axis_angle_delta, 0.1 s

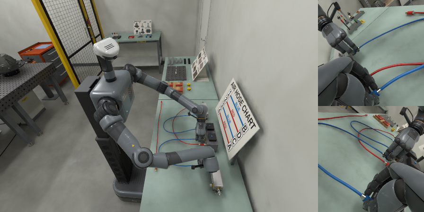R 596 -230 60, -2 0 -100, -5 100 0, 7, tips 17 35 123, 25 59 125, 6 58 124, -14 42 56. L 595 -17 60, 0 0 -100, 5 100 0, 6, tips 17 -34 123, 24 -57 124, 6 -56 125, -14 -43 56. Base. Camera 458 -773 1012, -13 76 -64, 99 11 -8

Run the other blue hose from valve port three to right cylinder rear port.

right position: 0.7 0.0 0.1; rotation: -0.86 -0.51 -0.01 0.1; gripper: 0.0; thumb: 0.7 3.7 -1.9; index: -0.2 -2.1 -1.0; middle: 0.0 -1.7 -0.9; ring: 0.0 -0.1 0.1
left position: 0.7 0.0 0.1; rotation: 0.15 -0.97 0.19 0.1; gripper: 0.0; thumb: 0.6 -3.9 -2.0; index: -0.2 2.0 -0.9; middle: 0.0 2.0 -1.1; ring: 0.0 0.0 0.0
base: 0.0 0.0 0.0
